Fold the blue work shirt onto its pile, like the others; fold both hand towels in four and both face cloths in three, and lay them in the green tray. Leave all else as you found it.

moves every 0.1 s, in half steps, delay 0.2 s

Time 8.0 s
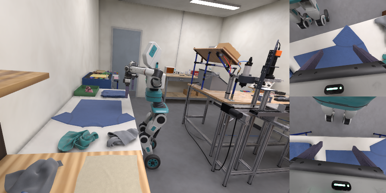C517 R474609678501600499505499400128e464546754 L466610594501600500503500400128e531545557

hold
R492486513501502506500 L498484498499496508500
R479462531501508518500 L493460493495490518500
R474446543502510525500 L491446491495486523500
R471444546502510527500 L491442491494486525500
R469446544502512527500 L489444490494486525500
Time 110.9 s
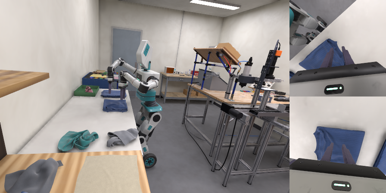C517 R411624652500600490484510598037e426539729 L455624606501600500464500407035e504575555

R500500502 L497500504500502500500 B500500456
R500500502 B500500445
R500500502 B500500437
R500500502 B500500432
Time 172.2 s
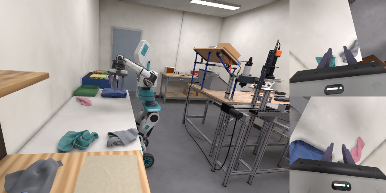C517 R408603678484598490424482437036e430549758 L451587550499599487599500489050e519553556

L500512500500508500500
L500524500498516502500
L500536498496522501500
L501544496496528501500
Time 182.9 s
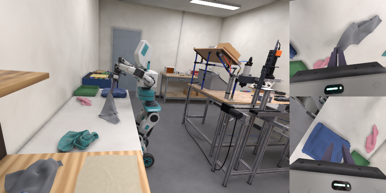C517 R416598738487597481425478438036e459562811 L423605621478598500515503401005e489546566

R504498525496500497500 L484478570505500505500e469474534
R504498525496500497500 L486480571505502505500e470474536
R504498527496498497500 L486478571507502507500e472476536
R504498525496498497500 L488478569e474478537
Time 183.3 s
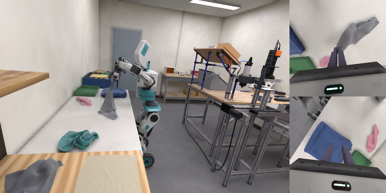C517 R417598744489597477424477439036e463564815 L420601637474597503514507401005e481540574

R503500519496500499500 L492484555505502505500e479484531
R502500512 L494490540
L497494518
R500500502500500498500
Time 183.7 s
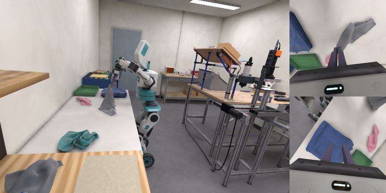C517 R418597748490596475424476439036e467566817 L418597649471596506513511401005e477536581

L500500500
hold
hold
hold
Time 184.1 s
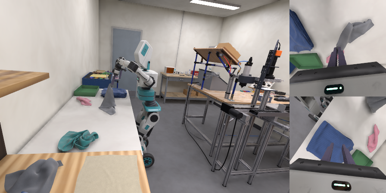C517 R418597748491596475424477439036e467566817 L418597650471596507513511402005e476536582

hold
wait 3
L500502502
L501514510
L503530519502500498500
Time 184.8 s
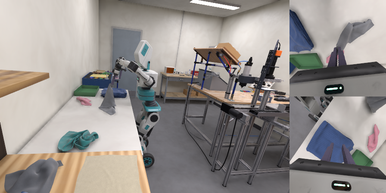C517 R418597748491596475424477439036e467566817 L418597650471596507513511402005e476536582

L506542529505500497500
L507550535505502495500
L509554538503502494500
L509552538503500496500
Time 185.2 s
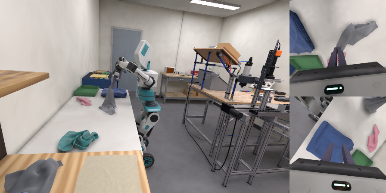C517 R418597748491596475424477439036e467566817 L419606656474596509513512402005e472538584

L509552538505500497500e474510523
L507554537505502495500e474512523
L509554538505502495500
L507554537505500497500
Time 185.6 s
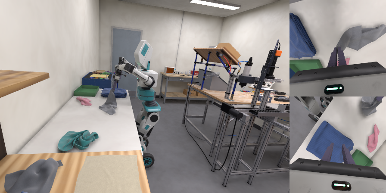C517 R418597748491596475424477439036e467566817 L420618664478597511513514402005e466541589

L507552537503500496500
L507552537501502494500
L507554537501502494500
L507556535501500494500
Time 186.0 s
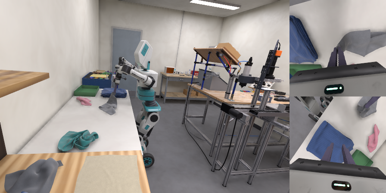C517 R418597748491596475424477439036e467566817 L422630673482598512514515402005e459546596

L509556534501500494500e476518537
L509554536501500496500e478518539
L509554536501500496500
L507554533499502494500
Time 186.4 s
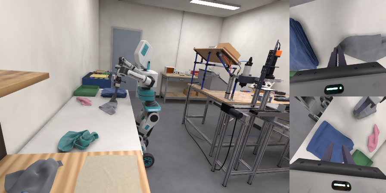C517 R418597748491596475424477439036e467566817 L424642680486598512514514402005e453551604

L507554535501502494500
L507552535501500494500
L506542527
L504528517500500498500
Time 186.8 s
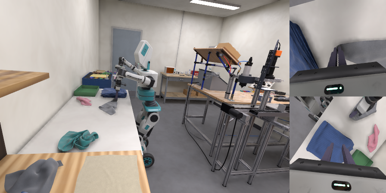C517 R418597748491596475424477439036e467566817 L425654688491599511514513402005e448559613

L501514508500500498500
hold
hold
hold
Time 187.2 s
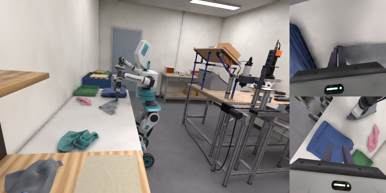C517 R418597748491596475424477439036e467566817 L426658691492599511515512402005e447562616

hold
L500500500500500500531
hold
hold
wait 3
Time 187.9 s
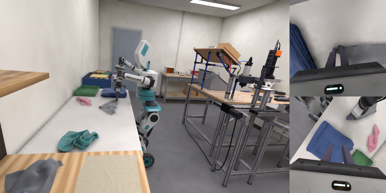C517 R418597748491596475424477439036e467566817 L426658691492599511515512402036e447562616

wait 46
L500496500
L501478504
L503456507e506472501
L506432499e511458494
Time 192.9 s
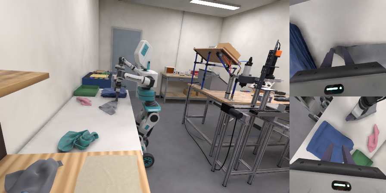C517 R418597748491596475424477439036e467566817 L426657691492599511515512402036e447561616

L510418489498500500500e517452482
L511422467496496499500e521456469
L510430445494492497500e527460455
L508442430494492497500e530466444
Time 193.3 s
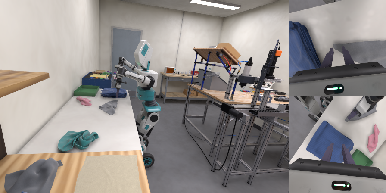C517 R418597748491596475424477439036e467566817 L428642689492599510515512402036e451551612

L509452425496492497500e533474438
L510460419496492497500
L508464414494494499500
L506470414494494499500
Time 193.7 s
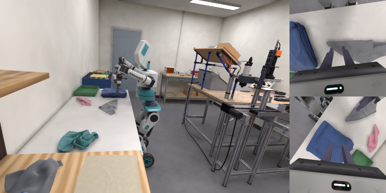C517 R418597748491596475424477439036e467566817 L430629674493599507522509403036e459545598

L506474414496494497500
L507478412496494497500e549496440
L507480410494494499500
L507484410494494499500
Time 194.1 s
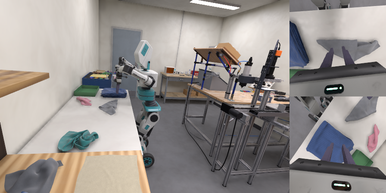C517 R418597748491596475424477439036e467566817 L432623655493600504526506404036e469544583

L505488408494494497500
L503492408496492497500
L503498408496490497500e553516455
L503506408499490496500e550518461
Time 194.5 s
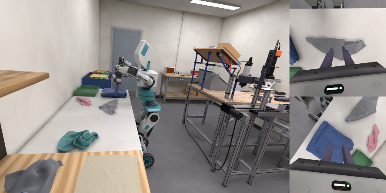C517 R418597748491596475424477439036e467566817 L433619634494600501531503405036e481547571

L503512409499490494500
L503518411499488494500
L502522413499488496500
L500528415501488496500
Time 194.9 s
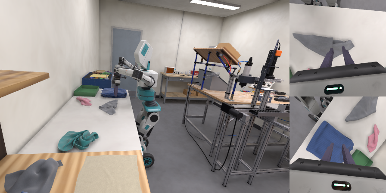C517 R418597748491596475424477439036e467566817 L434621614497600500538501408036e492553562

L502532419501488496500
L501528436498492498500
L500520458498494498500e515506494
L501510480
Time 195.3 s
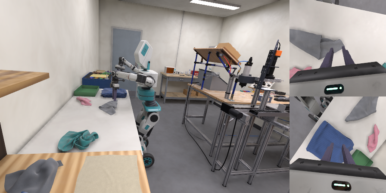C517 R418597748491596475424477439036e467566817 L435627596500600501546501411036e500560557

hold
hold
hold
hold
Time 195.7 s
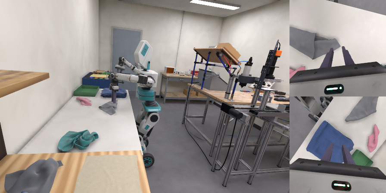C517 R418597748491596475424477439036e467566817 L435629592501600501548500412036e501559557

hold
L498500500
hold
hold
hold
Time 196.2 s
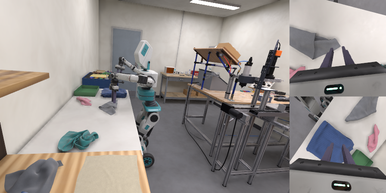C517 R418597748491596475424477439036e467566817 L435629592501600501548500412036e500559557

R502500484500508498496 L500502500500504500496
R505500468501516496500 L498504498500510502500
R505502454501522494500 L497506493502514502500
R506504446499528492506 L497506492502516502500
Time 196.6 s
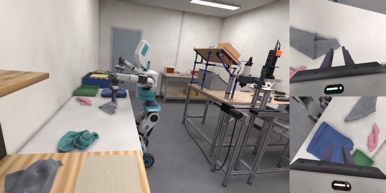C517 R418597745491597476420478444036e465565816 L434630592501600501545500410033e500560557

R506508442499530492500e467478475 L497506492502518502500
R506510442499530492500 L499508494500518502500
R504508442499528492500 L499508494499516504500
R504510442499528492500 L497508495501516504500
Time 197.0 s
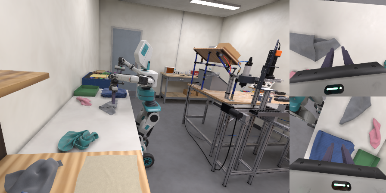C517 R420599733491597478409484463032e457561810 L434631590499600501532502405032e502561556

R506512442499530492500 L497508495502518502500
R507514440499530492500 L497510493502518502500
R506514442499530494500 L499508496502516502500
R506514442499530494500e471482461 L499508496500516502500
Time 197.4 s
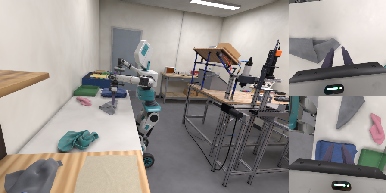C517 R421602720493598480402490484032e449557802 L433633589497600503519503402032e503563556

R508516443499528492500e472480457 L499508496500518502500
R507518440499528492500e470484455 L499510496502518502500
R507518440499530492500e470488453 L499510496502516502500
R508518443499530492500e474488454 L498510498499516504500
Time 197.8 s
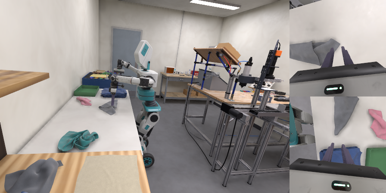C517 R422605707494598482400496507032e442553792 L433635588496600504506504400032e504564555

R508520443499530492500 L498510500501518504500
R509520441499530494500 L498510498502518502500
R509522441499528494500 L496510497500516502500
R506522442497528492500 L496510499500516502500
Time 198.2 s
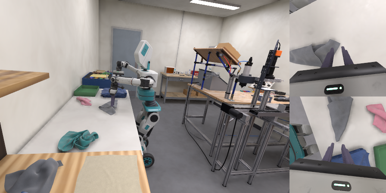C517 R424610694496598483405502530032e436551780 L432637587494600505493505400032e506565555

R508520443499530492500 L498510500502518502500
R508522443499530494500 L498510500502518502500
R509524439499530494500 L500510500499516504500
R509524437501530494500 L498508502499516504500
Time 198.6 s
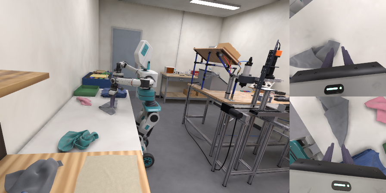C517 R426615682498599483414507551032e432550768 L432639587493600507479505402032e506566554

R510526433501530496500 L498508502500518502500
R512528431501530496500e494496430 L500508500500518502500
R512530431501530496500e496500429 L500508500500516502500
R512534431501530496500e498504427 L498508500500516502500
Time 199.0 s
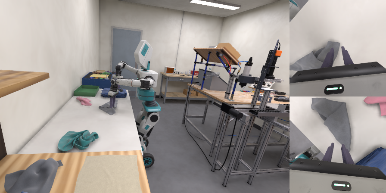C517 R429621667499599485429510569032e429550752 L431641587492599507466504406032e506567554

R512536429499530494500 L498508502498516502500
R512538431499530494500 L498510502498516502500
R511542435501530496500 L498512502499518504500
R509544441501530496500 L500512502499518504500
